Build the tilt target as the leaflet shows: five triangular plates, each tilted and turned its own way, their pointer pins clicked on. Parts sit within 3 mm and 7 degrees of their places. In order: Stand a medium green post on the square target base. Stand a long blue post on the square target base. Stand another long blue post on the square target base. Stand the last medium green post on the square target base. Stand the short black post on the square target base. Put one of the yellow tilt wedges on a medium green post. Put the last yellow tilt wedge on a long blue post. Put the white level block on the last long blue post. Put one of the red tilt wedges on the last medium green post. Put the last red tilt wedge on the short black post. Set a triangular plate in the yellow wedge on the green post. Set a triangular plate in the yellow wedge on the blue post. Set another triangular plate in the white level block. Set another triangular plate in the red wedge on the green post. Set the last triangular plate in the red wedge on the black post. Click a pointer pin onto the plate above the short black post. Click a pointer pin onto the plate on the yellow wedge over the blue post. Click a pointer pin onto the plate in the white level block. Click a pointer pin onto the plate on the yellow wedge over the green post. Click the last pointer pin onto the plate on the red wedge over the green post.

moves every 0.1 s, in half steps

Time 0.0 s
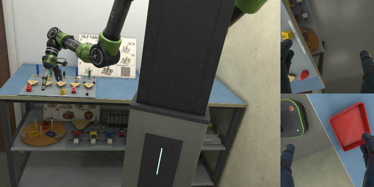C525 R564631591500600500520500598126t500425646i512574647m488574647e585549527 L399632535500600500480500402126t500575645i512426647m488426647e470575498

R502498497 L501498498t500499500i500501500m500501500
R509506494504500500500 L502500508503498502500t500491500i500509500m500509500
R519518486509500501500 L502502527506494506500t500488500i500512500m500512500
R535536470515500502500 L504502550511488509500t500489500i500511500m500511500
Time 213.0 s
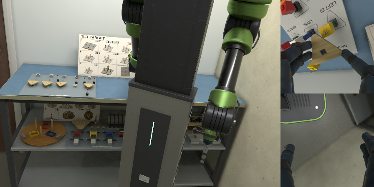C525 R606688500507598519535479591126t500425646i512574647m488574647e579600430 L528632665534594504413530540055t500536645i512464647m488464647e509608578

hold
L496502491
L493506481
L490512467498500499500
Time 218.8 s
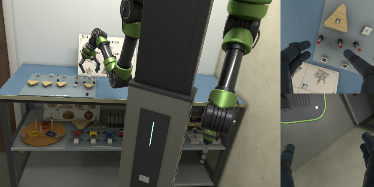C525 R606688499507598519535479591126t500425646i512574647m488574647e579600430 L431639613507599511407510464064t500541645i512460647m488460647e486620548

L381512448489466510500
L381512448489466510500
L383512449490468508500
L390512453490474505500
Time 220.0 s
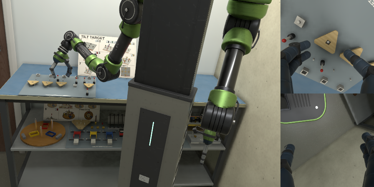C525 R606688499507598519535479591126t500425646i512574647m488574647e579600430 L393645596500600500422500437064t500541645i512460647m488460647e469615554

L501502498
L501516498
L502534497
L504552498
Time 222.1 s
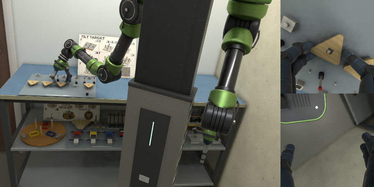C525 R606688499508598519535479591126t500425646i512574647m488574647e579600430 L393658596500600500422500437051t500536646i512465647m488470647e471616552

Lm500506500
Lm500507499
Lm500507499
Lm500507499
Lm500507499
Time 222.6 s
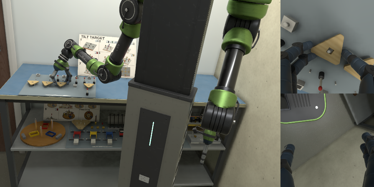C525 R606688499508598519535479591126t500425646i512574647m488574647e579600430 L393658597500600500422500437050t500536646i512465647m488473647e471616552

Lt500498500i500502500m500503499
Lt500494499i500504499m500505498
Lt500492498i500506499m500507498
hold
Li500506499m500508498
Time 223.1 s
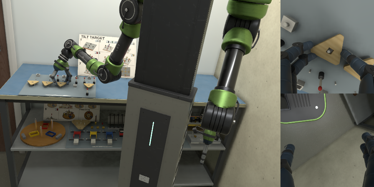C525 R606688499508598519535479591126t500425646i512574647m488574647e579600430 L393658596500600500422500437048t500534645i512466646m488473647e471616552

hold
hold
L501492498
L501482498
L503462499
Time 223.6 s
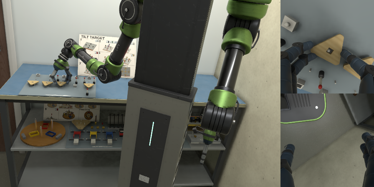C525 R606688499508598519535479591126t500425646i512574647m488574647e579600430 L393656596500600500422500437047t500534645i512466646m488473647e471616552

L507444504
L528438527
L550440551
L569452567503500502500
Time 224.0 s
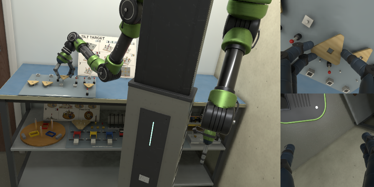C525 R606688499508598519535479591126t500425646i512574647m488574647e579600430 L398646602500600500422500437047t500534645i512466646m488474647e471615555

L575464569508500505500
L564476555520498513500
L552484538530498519500
L544488528538494522500
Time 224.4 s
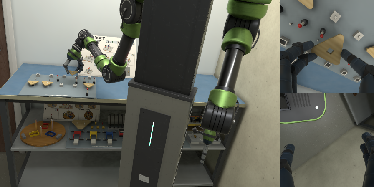C525 R606688500508598519535479591126t500425646i512574647m488574647e579600430 L407642611492599510423500437047t500534645i512466646m488474647e477617555

L545488526539492520500
L547488530541488517500
L549490531541486514500
L549492531542482508500
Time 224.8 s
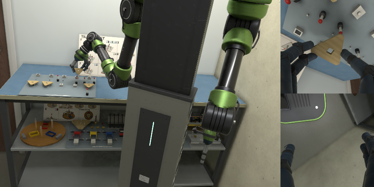C525 R606688499508598519535479591126t500425646i512574647m488574647e579600430 L416640618478591535427509432047t500534645i512466646m488474647e486621547

L549492531541478502500
L549492531540476497500
L549492531539474491500
L547492530536474488500
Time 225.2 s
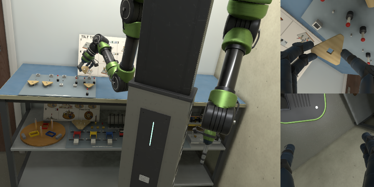C525 R606688499507598519535479591126t500425646i512574647m488574647e579600430 L424639624473581552438527426047t500534645i512466646m488474647e491622541

L547492530535476482500
L549492531535476479500
L549492531534476477500
L550492529531478474500
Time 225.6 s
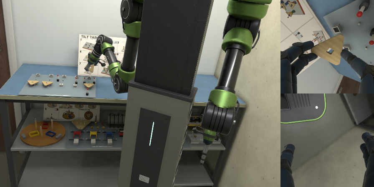C525 R606688499507598519535479591126t500425646i512574647m488574647e579600430 L432638630473573563452547426047t500534645i512466646m488474647e493623538

L550492529530478472500
L552490531528480468500
L552490531526480467500
L552490531523482465500
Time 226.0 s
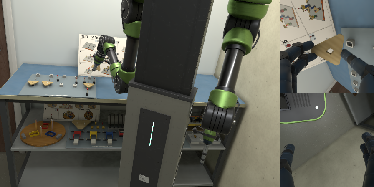C525 R606688499507598519535479591126t500425646i512574647m488574647e579600430 L442636636477565573475568431047t500534645i512466646m488474647e494623538

L552492531521482464500
L553492532519484460500
L554492530517484459500
L554492530514484459500
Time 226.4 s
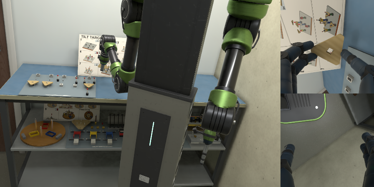C525 R606688499507598519535479591126t500425646i512574647m488574647e579600430 L450635642483561577497578438047t500534645i512466646m488474647e494623539

L553492529511484457500
L553492529508484458500
L553490529505484456500
L556492528502484456500
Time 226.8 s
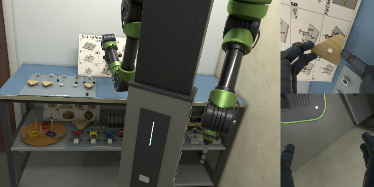C525 R606688499507598519535479591126t500425646i512574647m488574647e579600430 L460633648491560579527578444047t500534645i512466646m488474647e493622541

L554490530500484455500
L554492527497484456500
L554490527495484456500
L555490526492484457500
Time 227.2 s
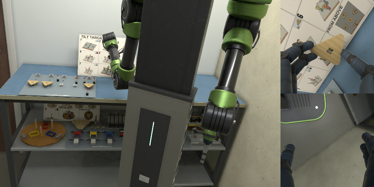C525 R606688499507598519535479591126t500425646i512574647m488574647e579600430 L469632652498562578549569447047t500534645i512466646m488474647e491621546

L555490526491484459500
L555490526488482459500
L555492526485482460500
L554490527483480460500
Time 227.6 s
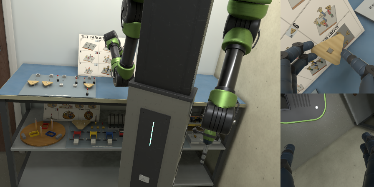C525 R606688499507598519535479591126t500425646i512574647m488574647e579600430 L479631657506567574570550449047t500534645i512466646m488474647e490620551

L555492526481480462500
L553490524479480465500
L554492523477480466500
L554490523475478468500
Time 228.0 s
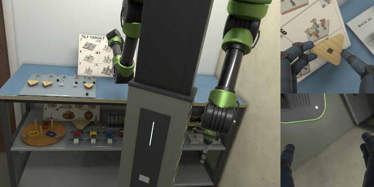C525 R606688499507598519535479591126t500425646i512574647m488574647e579600430 L489630662513575565586523455047t500534645i512466646m488474647e490618557

L554490523474476469500
L554490523473476471500
L554490523472476473500
L555490521471476475500
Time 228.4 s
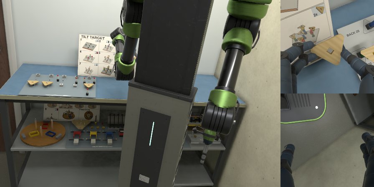C525 R606688500507598519535479591126t500425646i512574647m488574647e579600430 L499628667518582554594501467047t500534645i512466646m488474647e490616564

L555490521470474476500
L554490520469472478500
L554490520467472481500
L555492518467472484500
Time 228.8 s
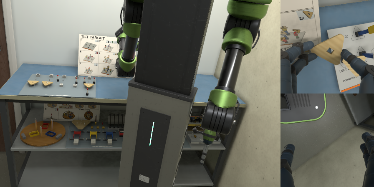C525 R606688500507598519535479591126t500425646i512574647m488574647e579600430 L509627670521589541597483485047t500534645i512466646m488474647e492613570

L555490518466472486500
L555492518467472488500
L553490517466470490500
L554492516467470493500
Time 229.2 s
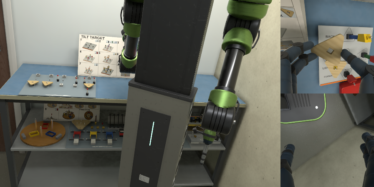C525 R606688500507598519535479591126t500425646i512574647m488574647e579600430 L518626674522594525597476507047t500534645i512466646m488474647e495609577

L554492516467470496500
L555492514466470497500
L555490514467468500500
L554492513467468503500
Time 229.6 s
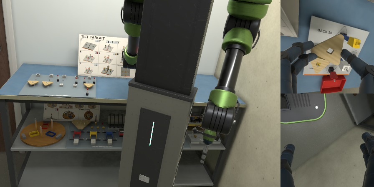C525 R606688500507598519535479591126t500425646i512574647m488574647e579600430 L528625676520598509593478530047t500534645i512466646m488474647e499605584

L555492514466470505500
L556492512467470507500
L559492512465472511500
L563492512464474515500
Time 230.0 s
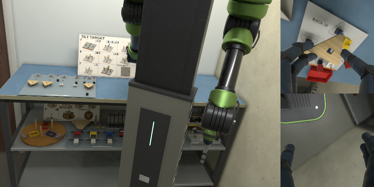C525 R606688500507598519535479591126t500425646i512574647m488574647e579600430 L538625679516598490586491550047t500534645i512466646m488474647e504598592

L571492512465478518500
L569494511468484517500
L567496507470488517500
L554500501477494514500
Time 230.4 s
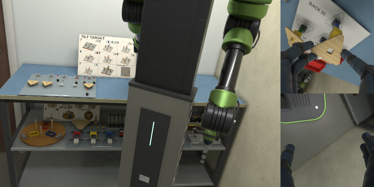C525 R606689500507598519535479591126t500425646i512574647m488574647e579599430 L549624681508595471581511558047t500534645i512466646m488474647e513586602

L542502498484498511500
L525502497491500506500
L511500498
hold
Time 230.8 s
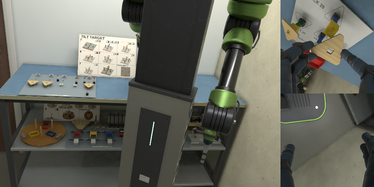C525 R606689500507598519535479591126t500425646i512574647m488574647e579599429 L554625680504594466580517557047t500534645i512466646m488474647e517579606

hold
L493502503
L489508510500502500500
L481516519500504500500
L477522521501506498500
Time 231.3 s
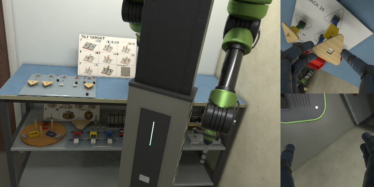C525 R606688499507598519535479591126t500425646i512574647m488574647e579599429 L552626682504594465581518556047t500534645i512466646m488474647e517577607

L479522518503506499500
L486520508503506499500
L494518498
L498520492
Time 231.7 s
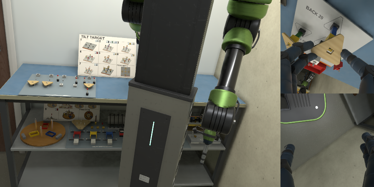C525 R606688500507598519535479591126t500425646i512574647m488574647e579599429 L549630685503594466583516554047t500534645i512466646m488474647e516574609

L501516491
hold
hold
hold
hold
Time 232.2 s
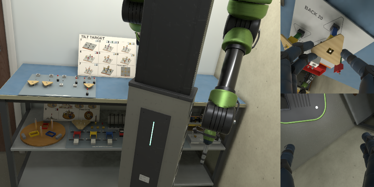C525 R606688500507598519535479591126t500425646i512574647m488574647e579599429 L549633684503594467583516553047t500534645i512466646m488474647e516575608

L500502496
L500506493
L500508493
L500508493
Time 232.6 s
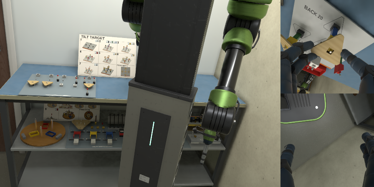C525 R606688500507598519535479591126t500425646i512574647m488574647e579599429 L549634683503594467583516553047t500534645i512466646m488474647e516576608

L500506493
L500506496
L500502496
hold
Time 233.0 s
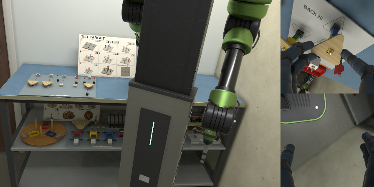C525 R606688499507598519535479591126t500425646i512574647m488574647e579599429 L550635683503594467583516553047t500534645i512466646m488474647e516577607

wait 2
Lt500495500i500505499m500505499
Lt500498500i500502500m500502500
Lt500501500i500499500m500499500
Lt500502500i500497500m500498500
Lt500503500i500496500m500497500
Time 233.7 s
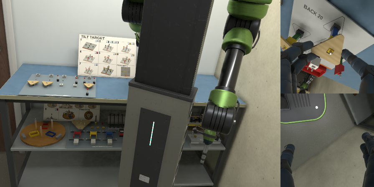C525 R606689500507598519535479591126t500425646i512574647m488574647e579599430 L550635683503594467583516553050t500536645i512465646m488472647e516577607

Lt500504500i500495500m500496500
Lt500507500i500493500m500486499
Lt500504500i500496500m500489499
Lt500502500i500499500m500492500
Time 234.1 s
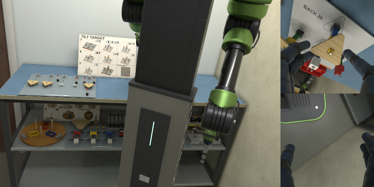C525 R606688500507598519535479591126t500425646i512574647m488574647e579599429 L550635683503594467583516553061t500541645i512460646m488465647e516577607

hold
hold
hold
L499484502
L496470507
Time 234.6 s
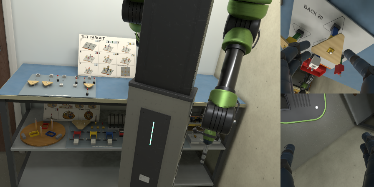C525 R606688500507598519535479591126t500425646i512574647m488574647e579599429 L549634683503594467583516553065t500542645i512459646m488460647e516577607

L486456508508500498500
L473452502515504495500
L453462489526510493500
L435472475534516491500
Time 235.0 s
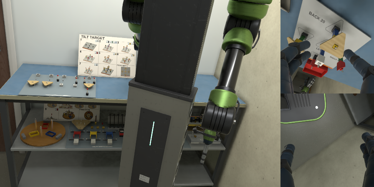C525 R606689500507598519535480591126t500425646i512574647m488574647e579599429 L544626684505597477585508552065t500542645i512459646m488460647e513582605

L430486465537522490500
L431492463536526492500
L439496466534530495500
L444500469532532499500
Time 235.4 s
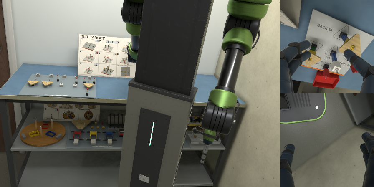C525 R606688499507598519535479591126t500425646i512574647m488574647e579599430 L532625678507600498592494538065t500542645i512459646m488460647e505598592

L447500471532534502500
L447502471531534503500
L448502469532534506500
L447502468531534508500
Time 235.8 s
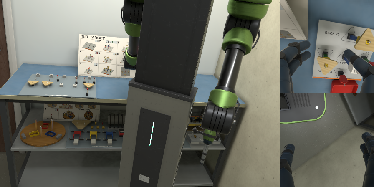C525 R606688500507598519535479591126t500425646i512574647m488574647e579600430 L524626674506599515598491519065t500542645i512459646m488460647e501605583

L448502469531534510500
L448502469530532512500
L448502469529532514500
L448502469527532517500
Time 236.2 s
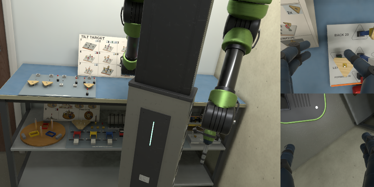C525 R606688500507598519535479591126t500425646i512574647m488574647e579600430 L514626669504594534600498495065t500542645i512459646m488460647e498611574

L448504469528532520500
L448504469527530522500
L447504468524530525500
L447504468525528528500
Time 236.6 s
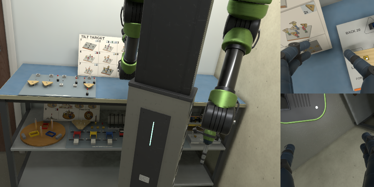C525 R606688500507598519535479591126t500425646i512574647m488574647e579600430 L504627664499587549596514478065t500542645i512459646m488460647e495615566

L447504468524528529500
L447506468521528530500
L447506468519526533500
L447506468518526535500
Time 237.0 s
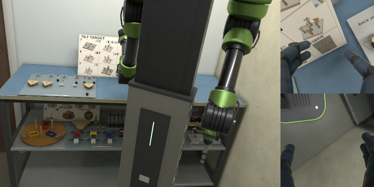C525 R606688499507598519535479591126t500425646i512574647m488574647e579600430 L495628659492579561587535465065t500542645i512459646m488460647e495618558

L447504468515524536500
L447504468514524537500
L447506468510522540500
L447506468509522541500
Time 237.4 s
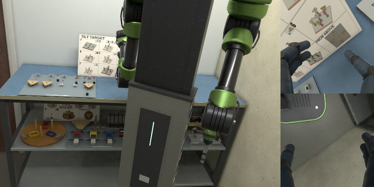C525 R606688499507598519535479591126t500425646i512574647m488574647e579600430 L485629654484571568570557457065t500542645i512459646m488460647e495621550

L446506470506522542500
L444506469502520542500
L444506469499520542500
L445506467496518543500
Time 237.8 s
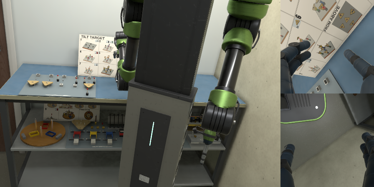C525 R606688499507598519535479591126t500425646i512574647m488574647e579600430 L475630648476565572548572450065t500542645i512459646m488460647e495622544

L445506467496518543500
L444506469492518542500
L444506469489518543500
L444506469486516541500
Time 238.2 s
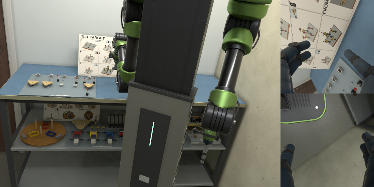C525 R606688499507598519535479591126t500425646i512574647m488574647e579600430 L465631643468562572522579442065t500542645i512459646m488460647e496623539

L446506470484516540500
L446504470480516539500
L444504469478516538500
L444506469475516536500
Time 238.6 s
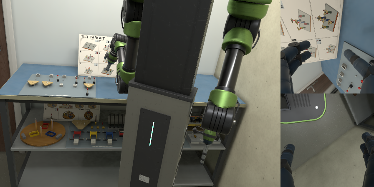C525 R606688499507598519535479591126t500425646i512574647m488574647e579600430 L455632638461562568497573432065t500542645i512459646m488460647e496623537

L444506469473516535500
L444506472471518531500
L444504472467518529500
L444504472467520526500
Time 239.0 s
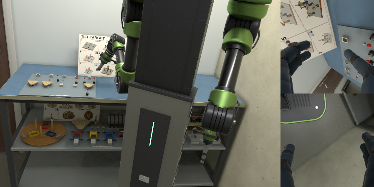C525 R606688499507598519535479591126t500425646i512574647m488574647e579600430 L445633632457566561476557421065t500542645i512459646m488460647e496623537

L446504470465520525500
L446504470464520522500
L444504472464520520500
L444504472463522514500
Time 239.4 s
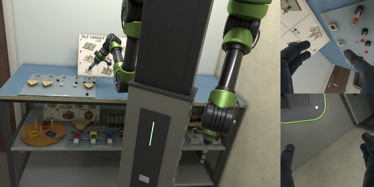C525 R606688499507598519535479591126t500425646i512574647m488574647e579600430 L435634627456573551460535415065t500542645i512459646m488460647e495623539

L444504472462524511500
L446504473461524509500
L446504473462526507500
L446504473462526504500
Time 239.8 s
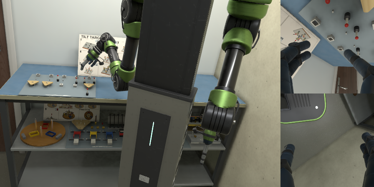C525 R606688499507598519535479591126t500425646i512574647m488574647e579600430 L425636622459582540445513417065t500542645i512459646m488460647e492622543

L447504471464528501500
L446504473464528496500
L444504472465528492500
L443504471466528490500
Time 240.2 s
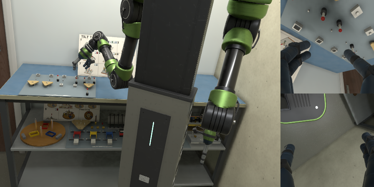C525 R606688499507598519535479591126t500425646i512574647m488574647e579600430 L416637617468591527432498427065t500542645i512459646m488460647e488621546

L441504470466528486500
L438504470467526481500
L437506469468522475500
L433506467471516472500
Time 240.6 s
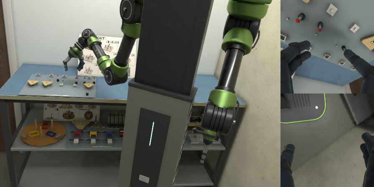C525 R606688499507598519535479591126t500425646i512574647m488574647e579600430 L405638611483598512421494439065t500542645i512459646m488460647e480618552

L428508464474512469500
L420508458478508472500
L406512450485504479500
L396514443
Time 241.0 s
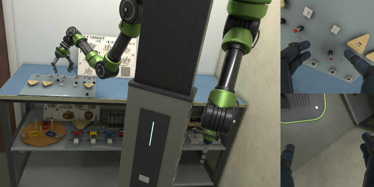C525 R606688500507598519535479591126t500425646i512574647m488574647e579600430 L390641603500600500417500444065t500542645i512459646m488460647e467613558

L397516439
L405516444
L426520455
L448520469
